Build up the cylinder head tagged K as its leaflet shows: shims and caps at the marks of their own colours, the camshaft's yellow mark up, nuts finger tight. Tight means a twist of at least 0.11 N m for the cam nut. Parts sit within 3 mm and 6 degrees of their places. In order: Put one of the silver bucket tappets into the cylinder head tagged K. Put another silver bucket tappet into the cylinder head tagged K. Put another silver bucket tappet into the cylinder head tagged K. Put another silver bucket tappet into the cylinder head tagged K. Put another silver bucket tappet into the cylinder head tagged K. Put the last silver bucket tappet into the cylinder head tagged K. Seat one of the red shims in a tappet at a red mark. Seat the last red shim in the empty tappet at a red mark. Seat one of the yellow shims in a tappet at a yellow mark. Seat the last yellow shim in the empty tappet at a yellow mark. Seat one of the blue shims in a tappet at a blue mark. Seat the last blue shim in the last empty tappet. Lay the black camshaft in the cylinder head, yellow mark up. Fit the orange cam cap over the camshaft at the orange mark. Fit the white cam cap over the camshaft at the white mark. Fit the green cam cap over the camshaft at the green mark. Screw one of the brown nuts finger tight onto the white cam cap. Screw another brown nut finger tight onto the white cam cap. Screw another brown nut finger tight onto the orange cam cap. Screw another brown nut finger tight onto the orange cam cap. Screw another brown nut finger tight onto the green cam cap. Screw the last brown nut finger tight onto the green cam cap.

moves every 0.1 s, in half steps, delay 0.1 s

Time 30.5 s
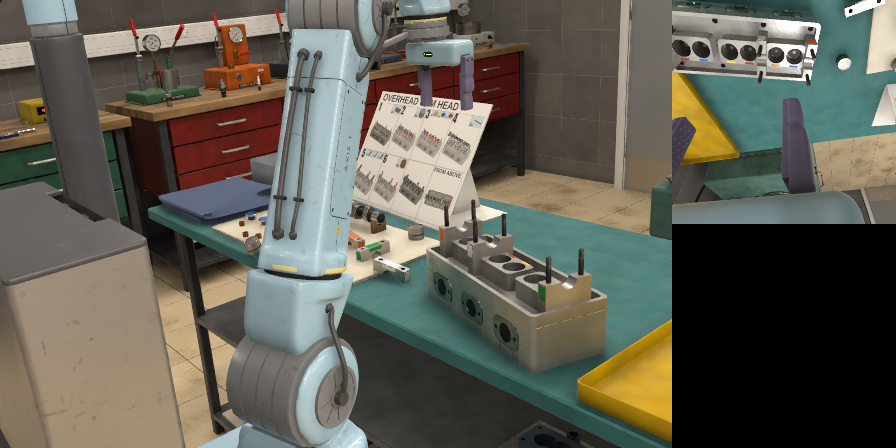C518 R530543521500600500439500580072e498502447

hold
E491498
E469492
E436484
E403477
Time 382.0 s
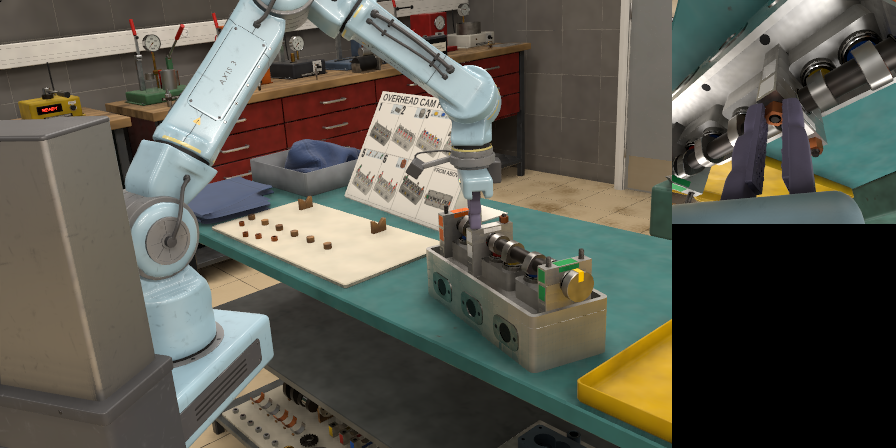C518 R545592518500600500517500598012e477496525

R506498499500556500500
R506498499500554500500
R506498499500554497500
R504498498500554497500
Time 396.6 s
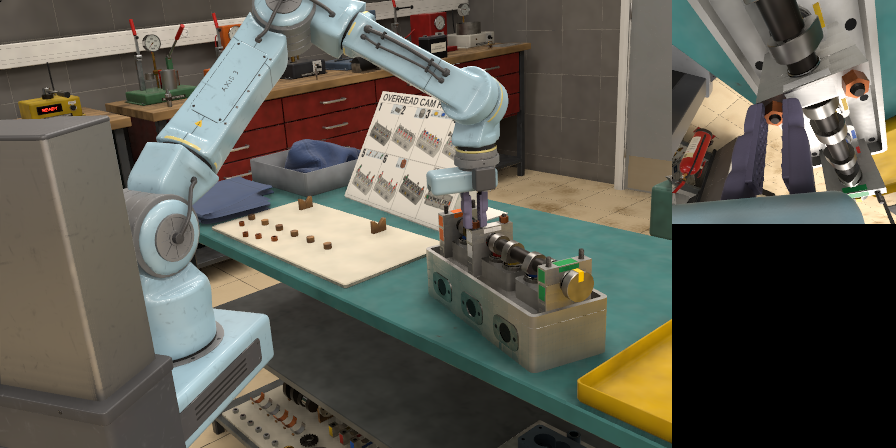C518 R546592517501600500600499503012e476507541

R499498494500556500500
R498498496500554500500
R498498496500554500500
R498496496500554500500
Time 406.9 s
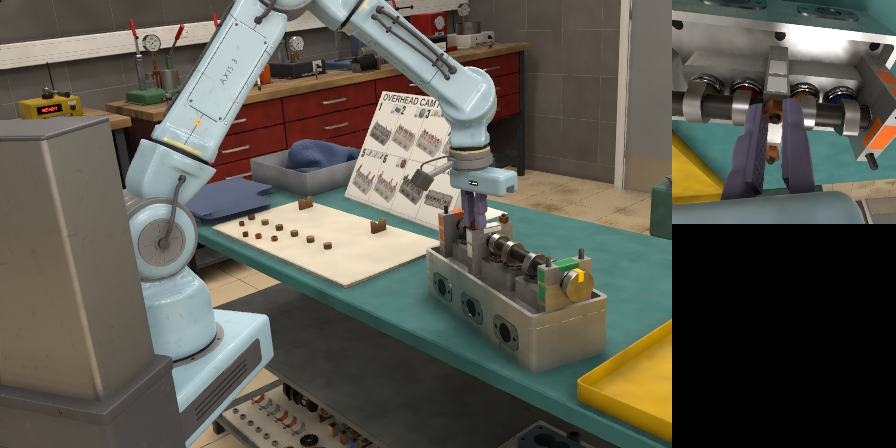C518 R544592518500600500446500584012e478493516

R504500501500554500500
R503500500500554500500
R503500500500554500500
R504500498500556500500
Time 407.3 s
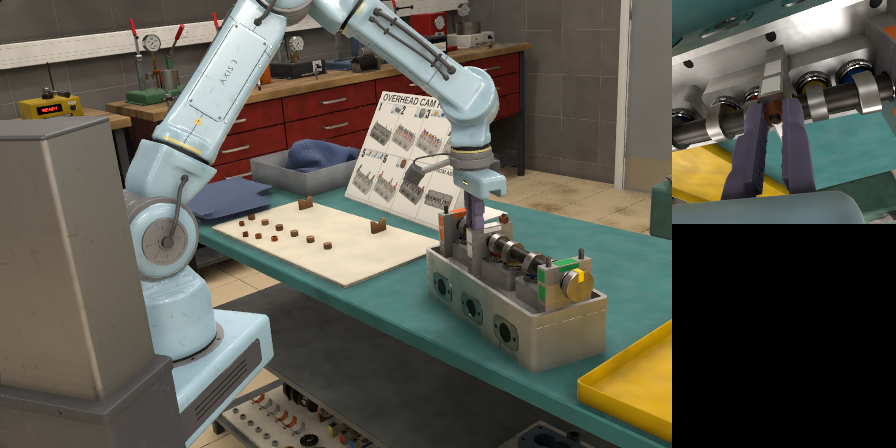C518 R545592518500600500485500599012e478494520

R504500498500554500500
R504500498500554500500
R504500498500554500500
R504500498500554500500
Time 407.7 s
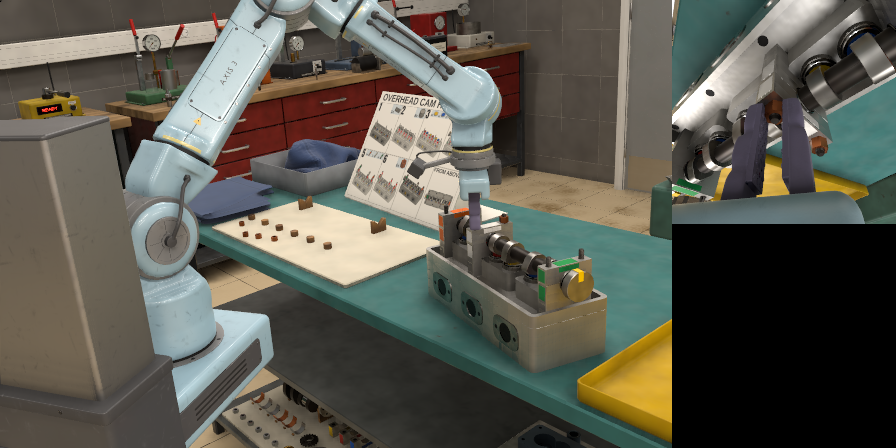C518 R545592518501600500525500597012e477496525

R504500498500556500500
R503500497500552500500
R503500497500554500500e498516527
R503500497500554500500e498518527
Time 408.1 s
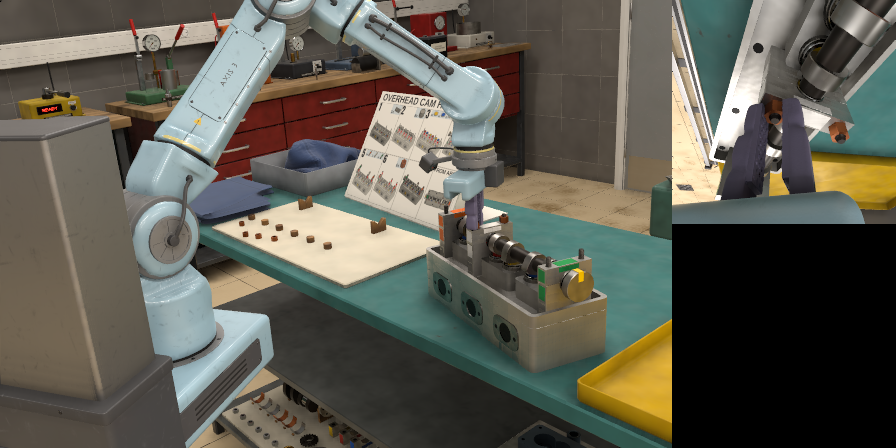C518 R546592518501600500563500578012e477499530

R503500497500554500500e498516524
R503500497500554500500e499516523
R503500497500554500500e499516523
R501500496500552500500e499516523
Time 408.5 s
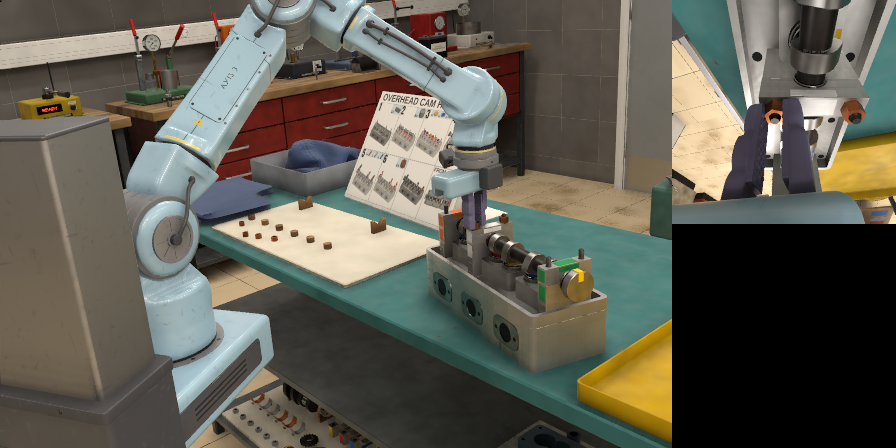C518 R546592518501600500589500547012e476503535

R501500496500554500500e501518524
R501500496500554500500e499520523
R501500496500556500500e499520523
R501498496501554498500e499520523
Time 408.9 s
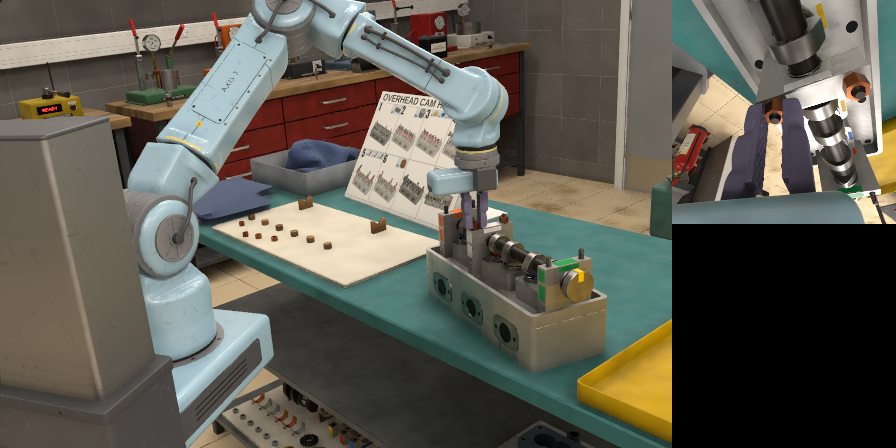C518 R546592517500600500600500507012e476507540

R501498496501554498500
R501498496500554500500
R501498496500554500500
R501498496500554500500
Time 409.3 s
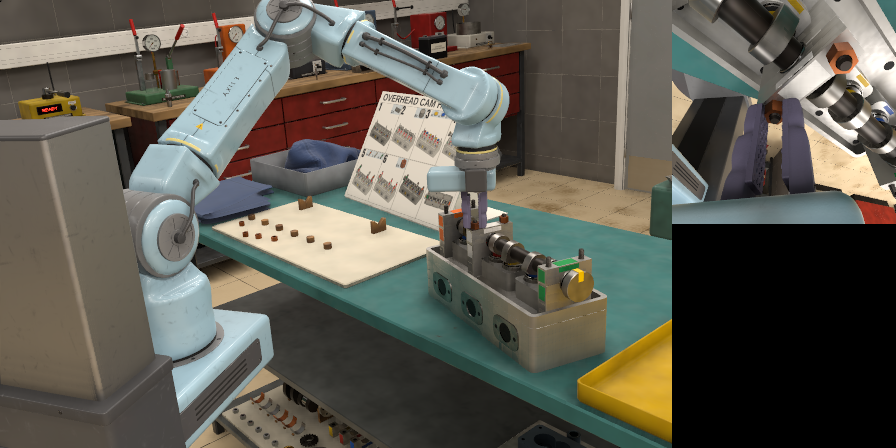C518 R546592516500600500594500466012e476512545

R500498497500554500500
R500498497500554500500
R500498497501554498500
R498498496501554498500
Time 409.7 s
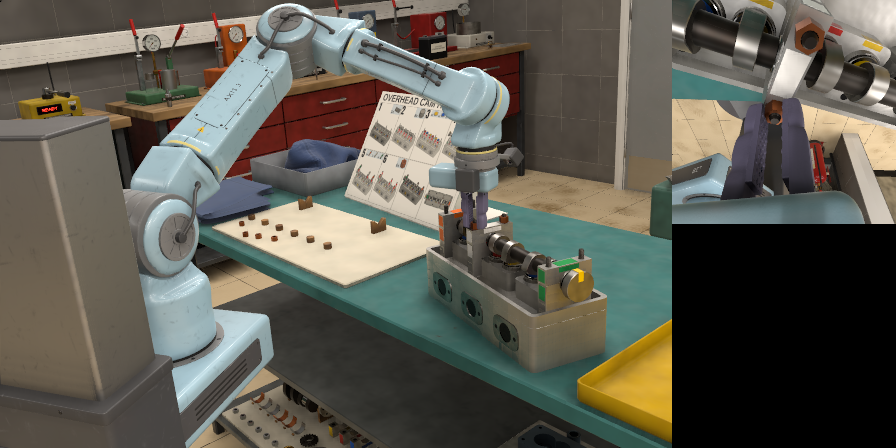C518 R546592516500600500572500431012e476517550

R500498497500554500500
R500498497500554500500
R500498497500554500500
R498498499500554500500
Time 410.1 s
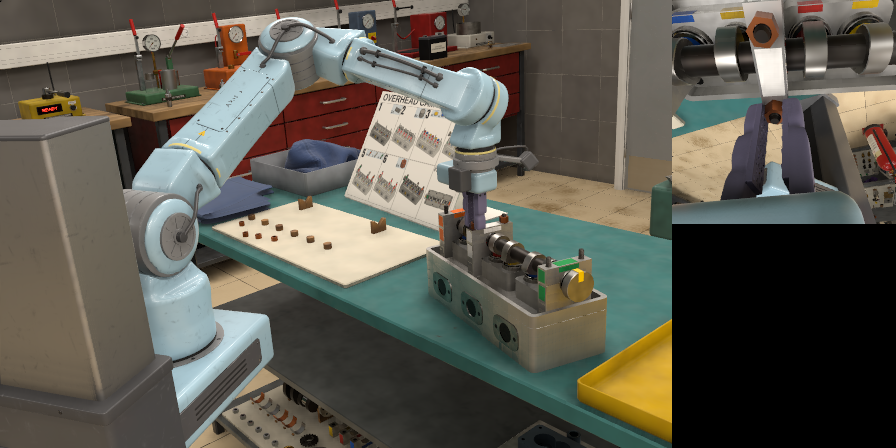C518 R546592516500600500539500408012e476522554

R498498499500548500500e500530518
R498498499500538500500e500526516
R500498500500524500500
R501498498500512500500
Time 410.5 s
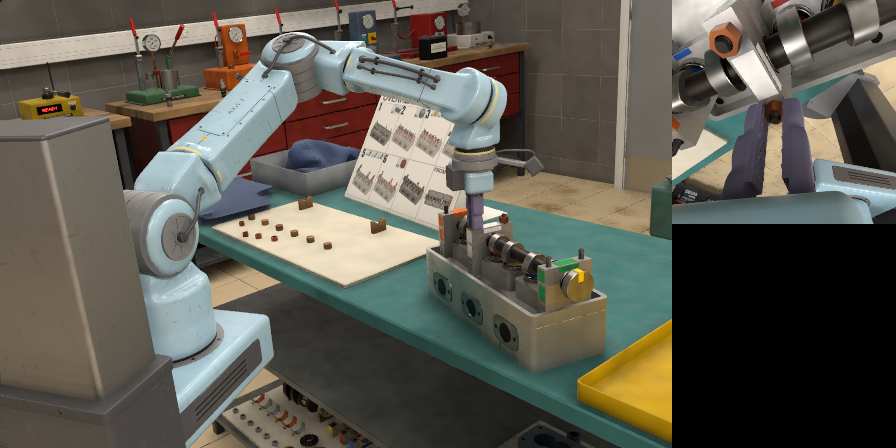C518 R545592515500600500511500401012e476528557

R501498498500506500500
R500498500500504500500
R500498500501504498500
R500498500501506498500
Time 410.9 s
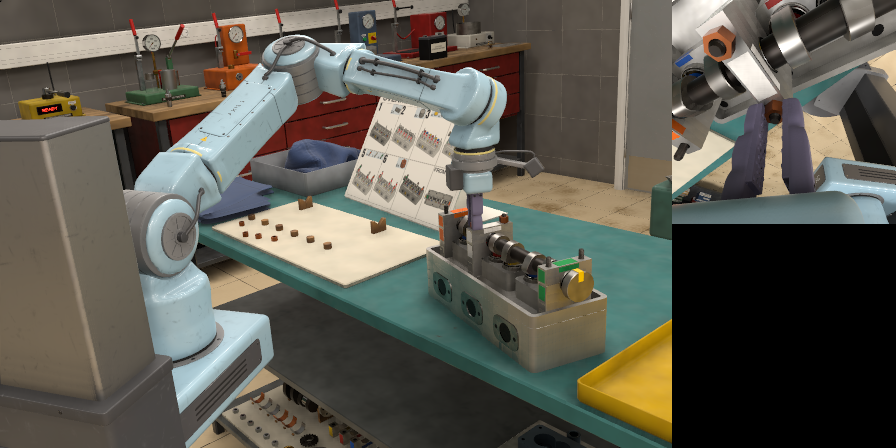C518 R545592515500600500506500400012e476528557

hold
hold
R500498500500504500500
R500498500500508500500
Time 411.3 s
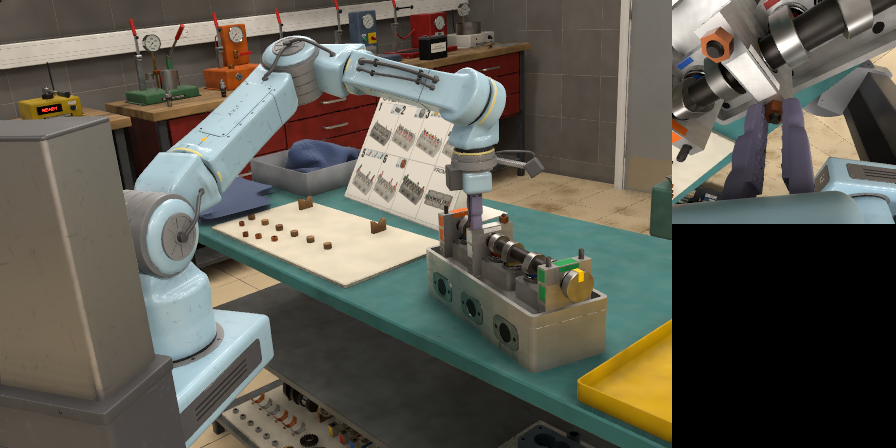C518 R545592515500600500503500400012e476529558

R500498500500508500500
R500498500500508500500
R500498500500510500500
R500498500500510500500
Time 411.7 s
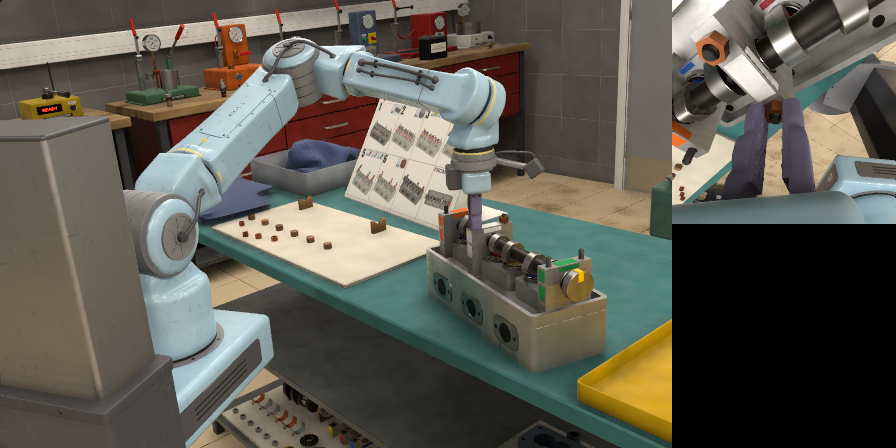C518 R545592515500600500496500400012e476530558

R501498498500508500500
R501498498500508500500
R500498500500510500500
R500498500500510500500
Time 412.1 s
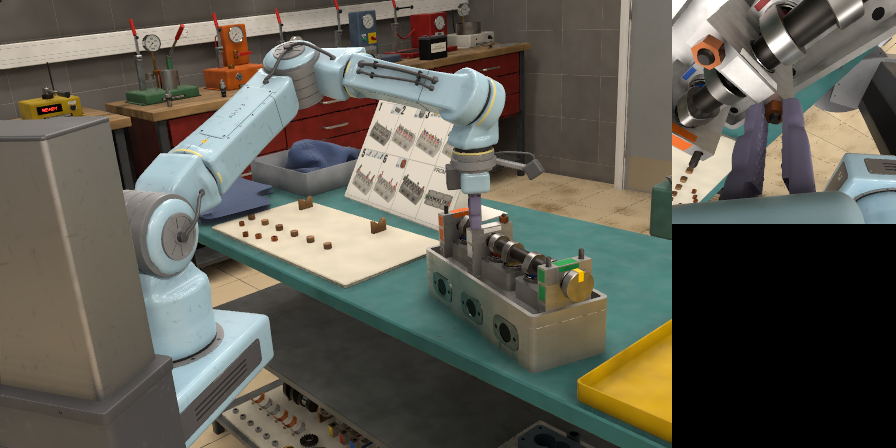C518 R545592515500600500490500401012e476531559

R501498498500510500500
R501498498500510500500
R501498498500510500500
R501498498500510500500
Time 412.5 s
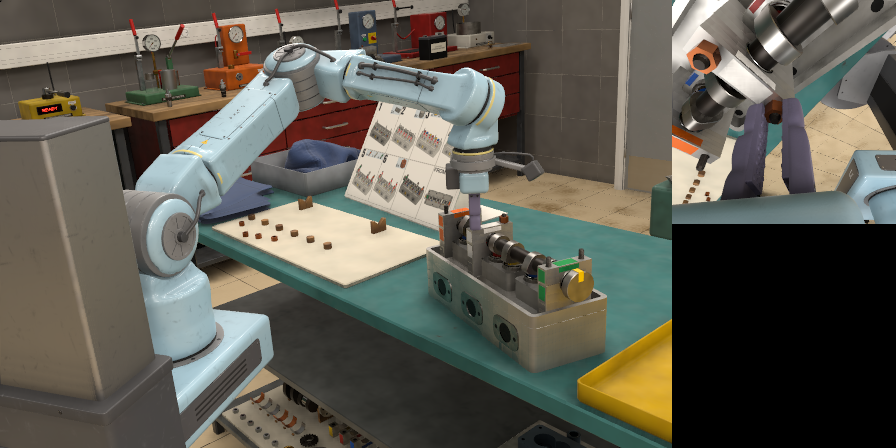C518 R545592515500600500483500402012e477532559

R500498500500510500500
R500498500500508500500
R501498498500506500500
R501498498500506500500
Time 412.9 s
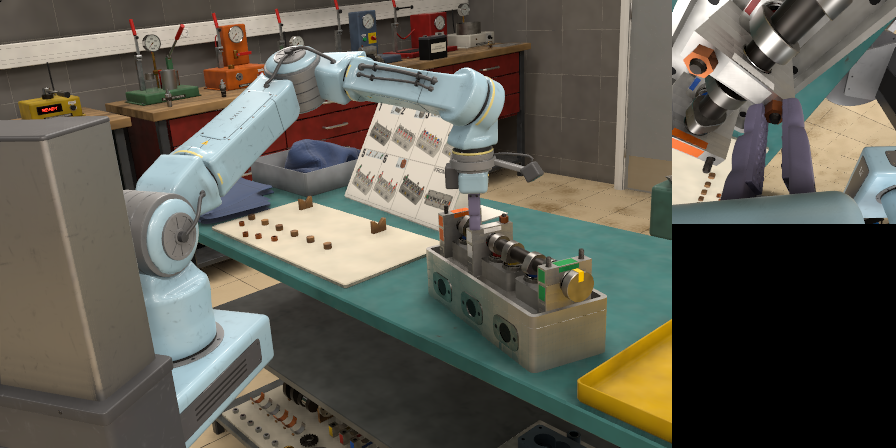C518 R545592516500600500477500403012e477533560

hold
R501498498500504500500
hold
R501498498500504500500
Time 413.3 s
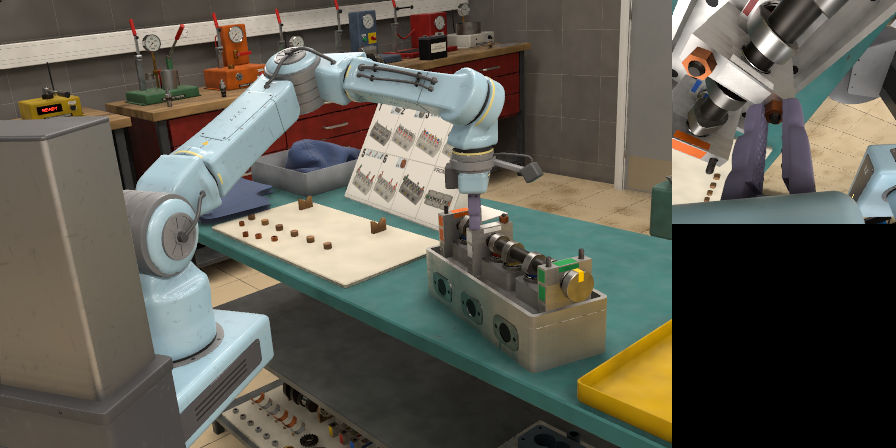C518 R545592516500600500474501403012e477533560

hold
R501498498498504499500
hold
R501498498500504500500
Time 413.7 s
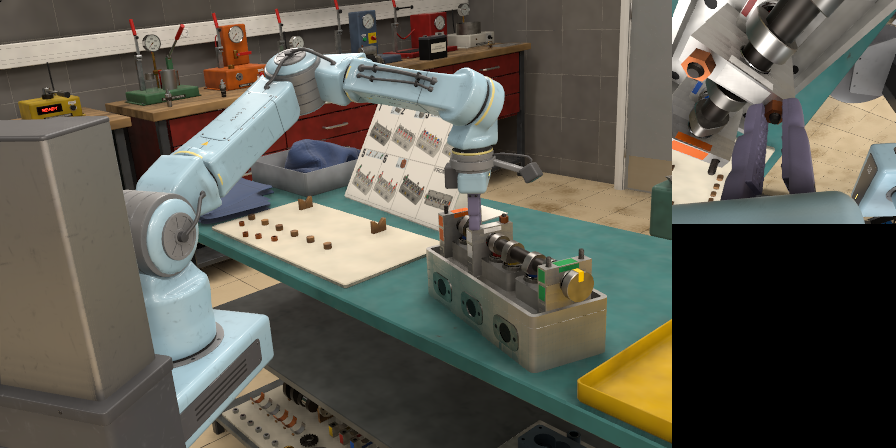C518 R545592516500600500472500404012e477534560

hold
R501498498500504500500
hold
R501498498500504500500
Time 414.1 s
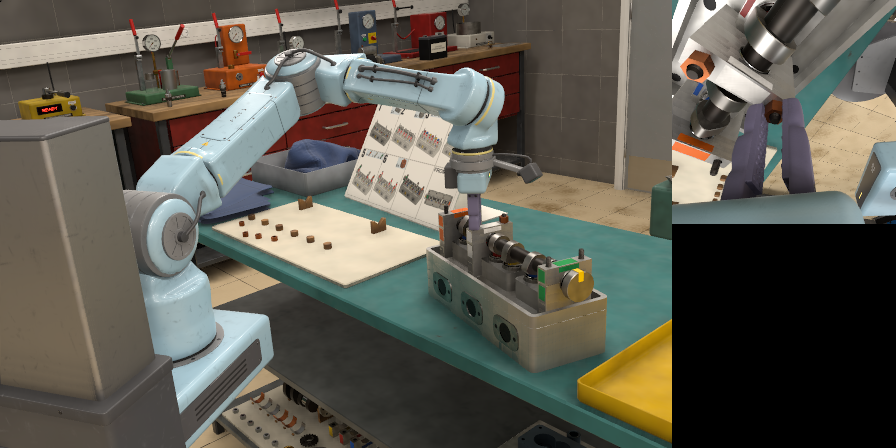C518 R545592516500600500470500405012e477534560

hold
R501498498500504500500
R501498498500504500500
R501498498500504500500
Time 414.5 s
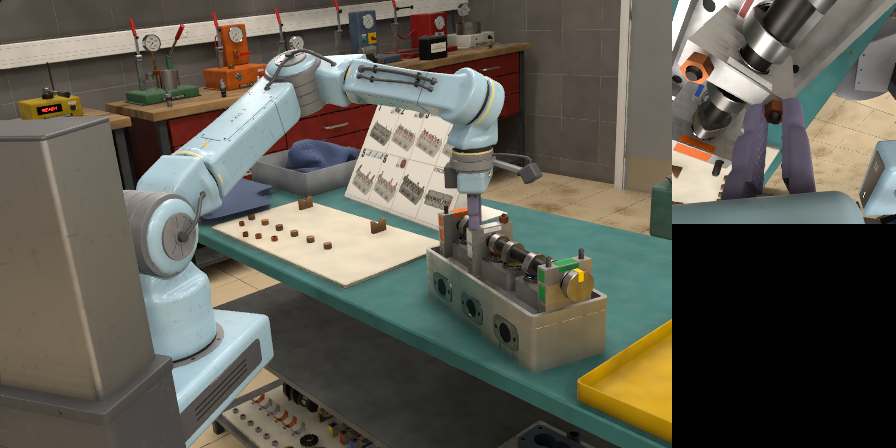C518 R545592516500600500468500405012e477534560

R501498498500504500500
hold
R501498498498504499500
hold
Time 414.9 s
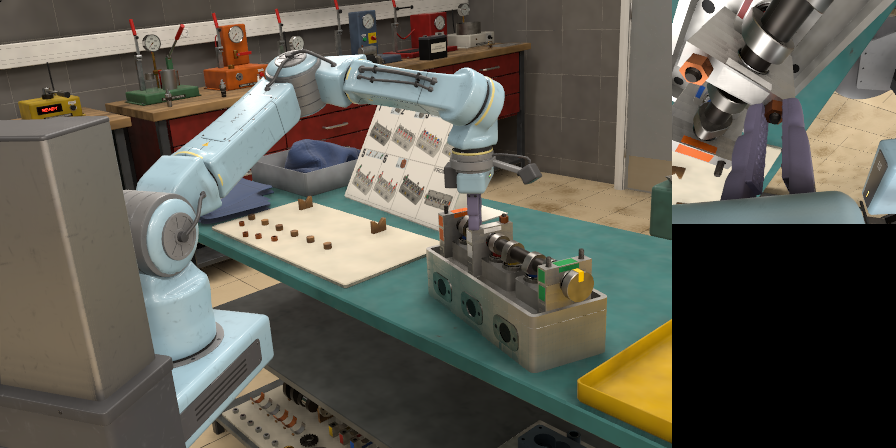C518 R544592516500600500466500406012e477535561

R500498500500504500500
R500498500500504500500
R501498498500504500500
R501498498500504500500
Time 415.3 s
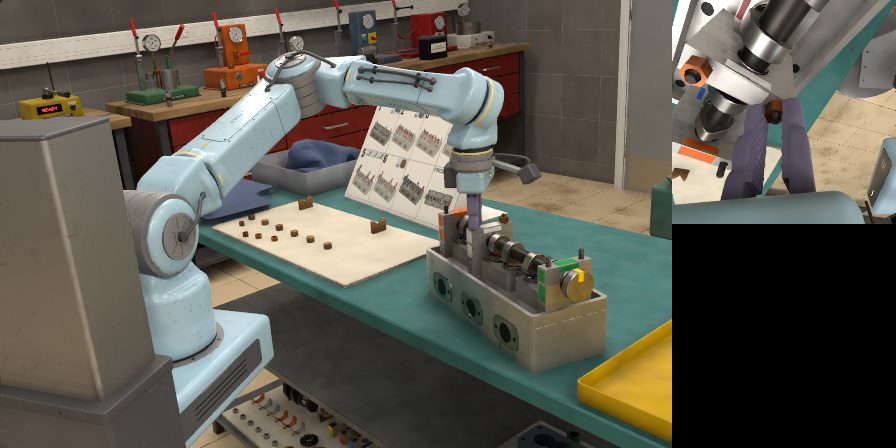C518 R544592516500600500464500407012e477535561

R501498498500504500500
R501498498500504500500
R500500500500500500500
hold
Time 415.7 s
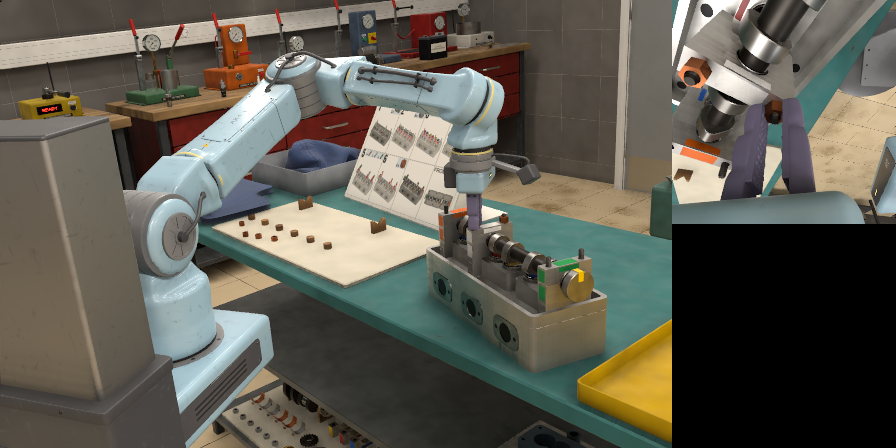C518 R544592516500600500462500407012e477535561

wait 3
R500500500500502500500
R500500500500506500500
R500500500500508500500
R500500500500508500500
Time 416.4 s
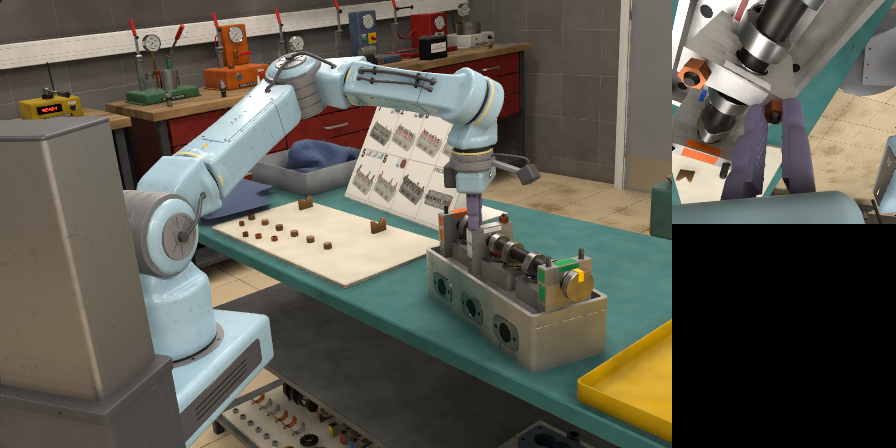C518 R544592516500600500460500408012e477536561

R500500500500508500500
R500500500500508500500
hold
hold
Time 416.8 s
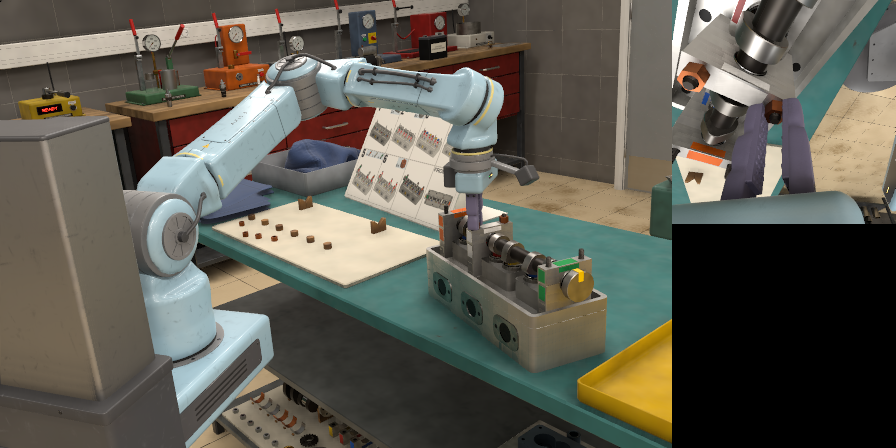C518 R544592516500600500456500410012e477536561

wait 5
R500500500500504500500
R500500500500506500500
R500500500500508500500
R500500500500508500500
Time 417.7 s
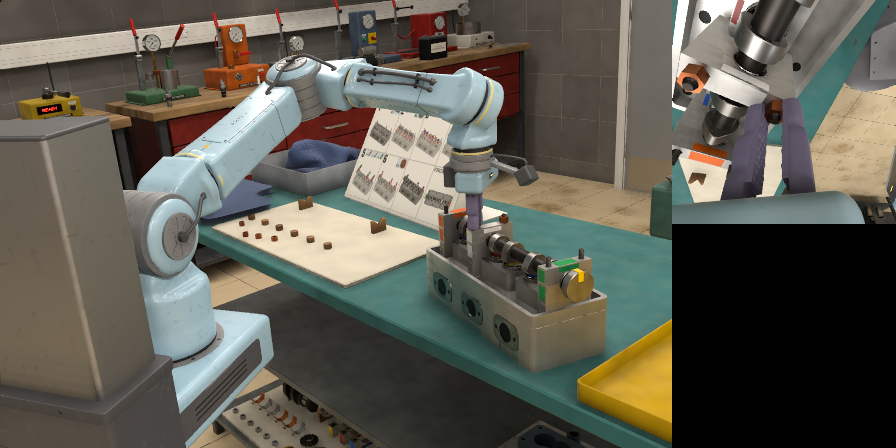C518 R544592516500600500454500411012e477537561

hold
hold
hold
hold
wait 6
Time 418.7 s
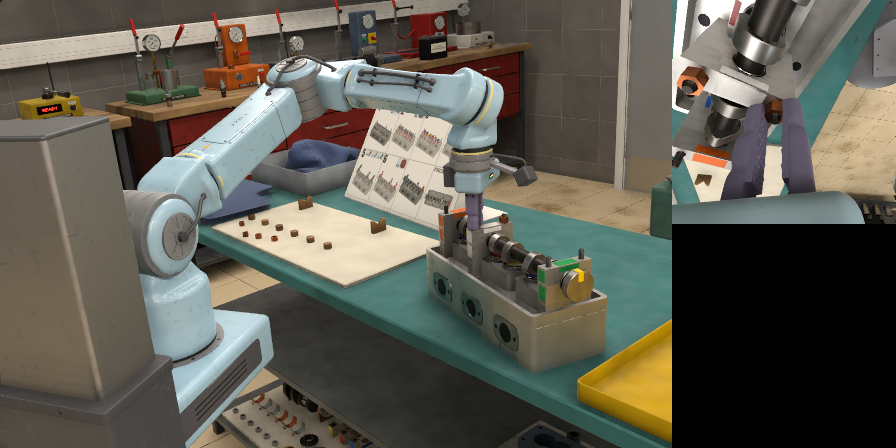C518 R544592516500600500451500413012e477537562

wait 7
R500500500500504500500
R500500500500508500500
R500500500500512500500
R500500500500512500500
R500500500500508500500
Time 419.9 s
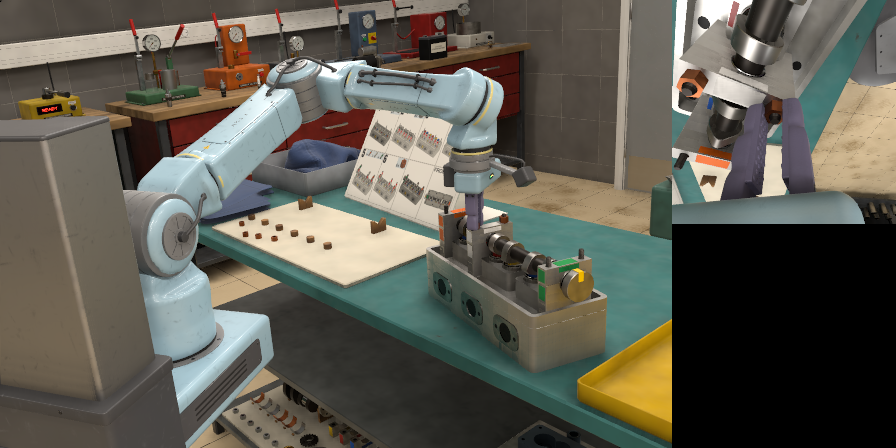C518 R544592516500600500447500415012e477538562

R500500500500506500500
hold
R500500500500504500500
R500500500500504500500
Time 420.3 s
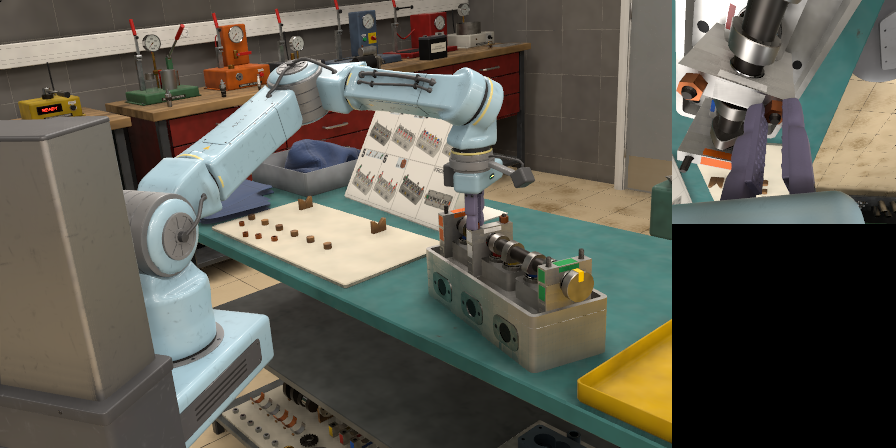C518 R544592516500600500444500417012e477538562

R500500500500506500500
hold
hold
hold
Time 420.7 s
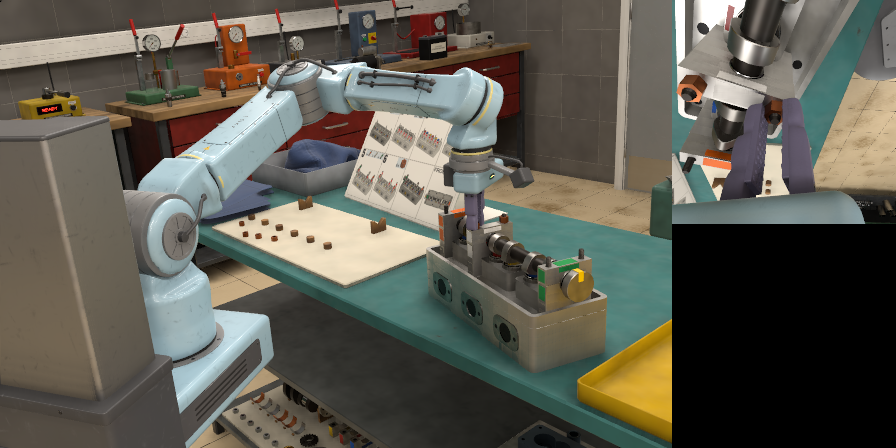C518 R544592516500600500442500418012e477539562

hold
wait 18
R500500500500500500514
R500500500500500500507
hold
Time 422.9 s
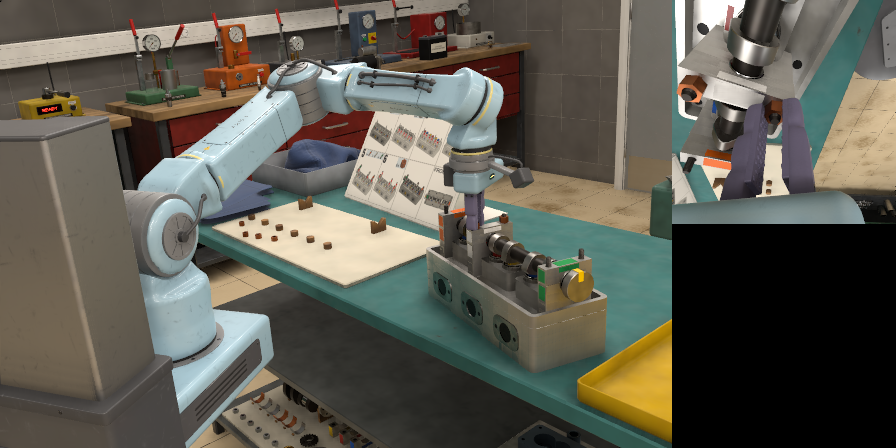C518 R544592516500600500442500418016e477539562

hold
hold
R498500499
R497498497
R498496496
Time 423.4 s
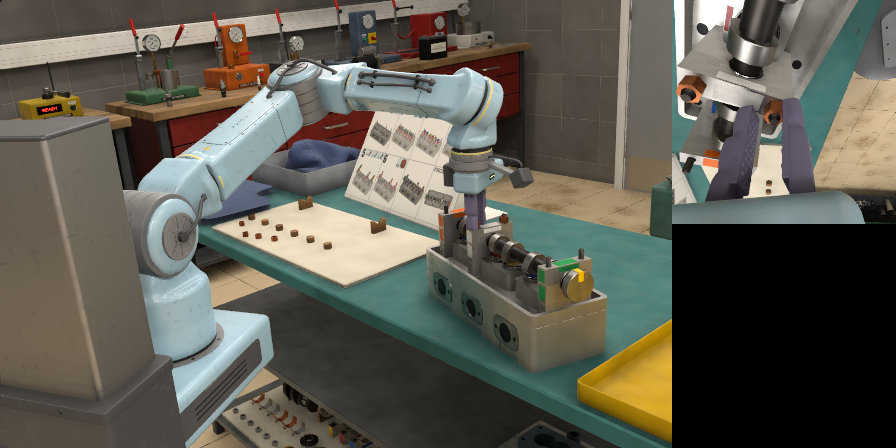C518 R544592515500600500442500418019e477539562

hold
hold
hold
R500488500
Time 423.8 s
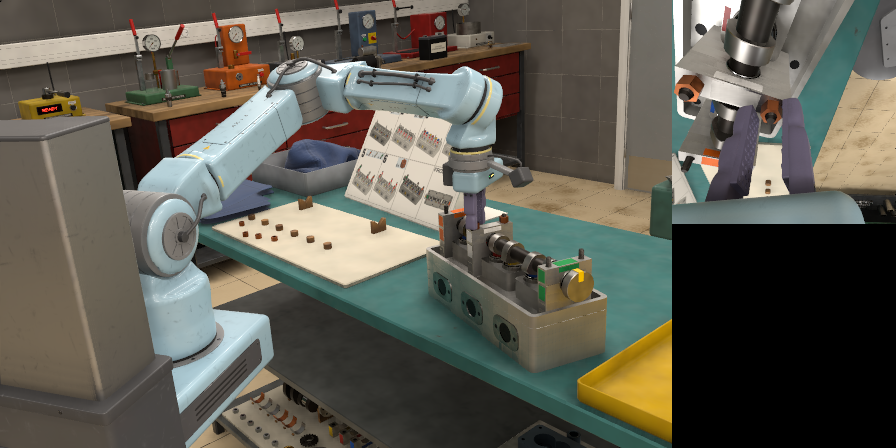C518 R544592515500600500442500418019e477538562

R497474500
R496466502500492500500
R495466506500484500500
R494468511500474500500
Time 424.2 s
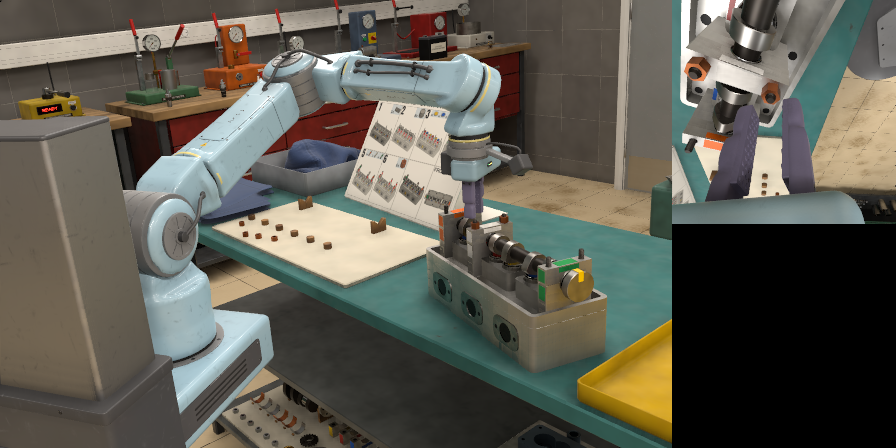C518 R543586516500600500447500415019e475533561

R487470515500466500500
R478480526500464500500
R472488537500462500500
R466494544500460500500
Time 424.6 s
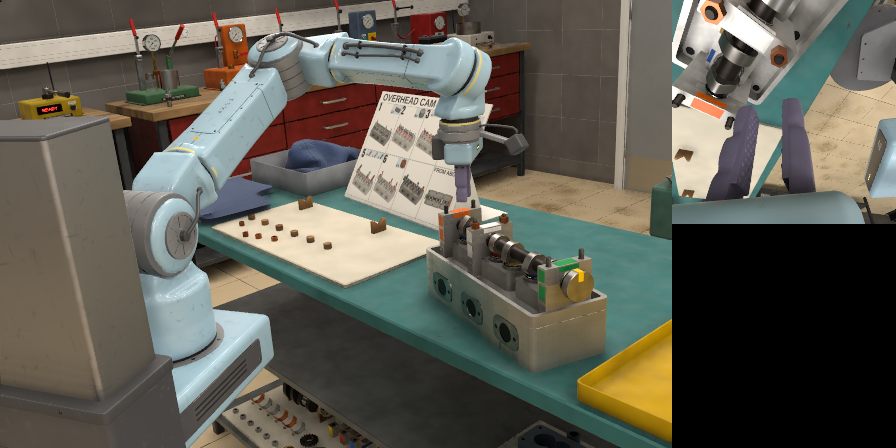C518 R539581521500600500472500404019e468525561

R465500546500462500500
R462504549500462500500
R462504549500460500500
R463502548500460500500
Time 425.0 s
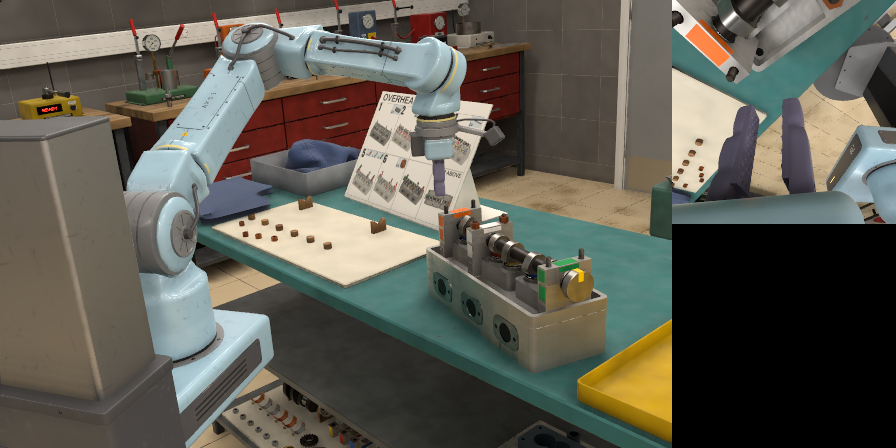C518 R531581531500600500501500400019e456521564

R465502546499462502500
R463502548499462502500
R463504548500460500500
R463504548500460500500
